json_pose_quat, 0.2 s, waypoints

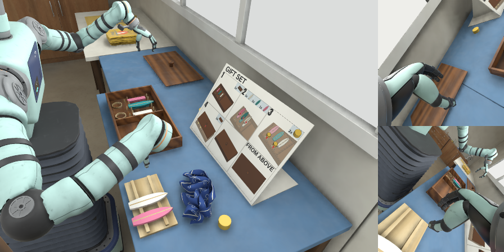R 379 -300 109, 1 2 -100, -7 100 2, 40, tips 12 13 105, 17 65 105, 3 66 105. L 526 369 182, 0 0 -100, -96 28 0, 56, tips 13 -5 105, 18 -74 105, 3 -74 105. Base. Camera 319 -869 677, 26 74 -62, 95 -32 2
{"right": {"position": [0.379, -0.300, 0.109], "rotation": [0.003, -0.037, 0.999, 0.010], "gripper": 0.040, "thumb": [0.012, 0.013, 0.105], "index": [0.017, 0.065, 0.105], "middle": [0.003, 0.066, 0.105]}, "left": {"position": [0.526, 0.369, 0.182], "rotation": [0.003, 0.601, -0.799, 0.000], "gripper": 0.056, "thumb": [0.013, -0.005, 0.105], "index": [0.018, -0.074, 0.105], "middle": [0.003, -0.074, 0.105]}, "base": [0.000, 0.000, 0.000]}

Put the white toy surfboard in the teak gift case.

{"right": {"position": [0.372, -0.348, 0.098], "rotation": [0.001, -0.037, 0.999, 0.006]}, "left": {"rotation": [0.003, 0.601, -0.799, -0.001], "thumb": [0.013, -0.006, 0.104], "middle": [0.003, -0.073, 0.105]}}
